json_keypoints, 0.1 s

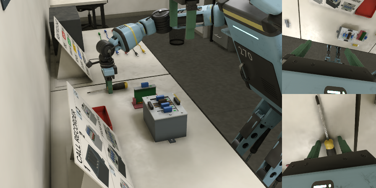R 635 -376 12, 0 0 -100, 1 -100 0, 56. L 496 212 463, 0 0 -100, 0 -100 0, 110. Base. Camera 794 965 702, -20 -85 -48, -97 25 -4
{"right": {"points": [634.7, -375.7, 132.0, 634.3, -337.8, 12.0, 635.0, -413.8, 12.1]}, "left": {"points": [495.7, 211.9, 583.4, 495.6, 146.9, 463.4, 495.5, 276.9, 463.4]}, "base": [0.0, 0.0, 0.000]}

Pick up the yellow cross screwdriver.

{"right": {"points": [634.7, -375.7, 132.0, 634.7, -357.8, 12.0, 634.7, -393.8, 12.0]}, "left": {"points": [495.7, 211.9, 583.4, 495.6, 146.8, 463.4, 495.5, 276.8, 463.3]}, "base": [-0.2, 0.1, 0.000]}
